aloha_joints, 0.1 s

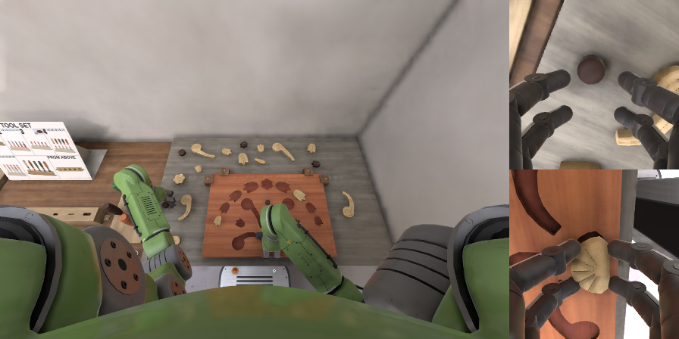R joints -41 -44 38 104 137 132 -6, 204 -58 68, -14 0 -99, -99 1 14, 21, tips 20 -18 145, 18 19 146, -18 19 146, -18 -21 146. L joints 33 -16 36 78 139 120 -138, 374 391 43, 0 0 -100, 45 -89 0, 40, tips 18 28 147, 18 -28 146, -18 -28 147, -18 27 147. Torso joints 831. Base. Head 0 60. Camera 98 1 841, 50 0 -87, 0 -100 0
[0.582, -0.284, 0.627, 1.360, 2.424, 2.100, -2.401, 0.32, 0.018, 0.028, 0.147, 0.018, -0.028, 0.146, -0.018, -0.028, 0.147, -0.018, 0.027, 0.147, -0.721, -0.766, 0.671, 1.819, 2.388, 2.310, -0.101, 0.16, 0.020, -0.018, 0.145, 0.018, 0.019, 0.146, -0.018, 0.019, 0.146, -0.018, -0.021, 0.146, 0.831, 0.000, 0.000, 0.000, -0.001, 1.052]

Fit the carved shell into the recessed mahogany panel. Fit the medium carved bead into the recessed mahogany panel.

[0.583, -0.276, 0.607, 1.353, 2.440, 2.072, -2.376, 0.31, 0.018, 0.027, 0.147, 0.018, -0.028, 0.146, -0.018, -0.028, 0.147, -0.018, 0.027, 0.146, -0.732, -0.756, 0.642, 1.818, 2.407, 2.274, -0.058, 0.04, 0.019, -0.005, 0.140, 0.020, -0.002, 0.138, -0.016, -0.004, 0.136, -0.016, 0.004, 0.135, 0.831, 0.000, 0.000, 0.000, -0.001, 1.052]
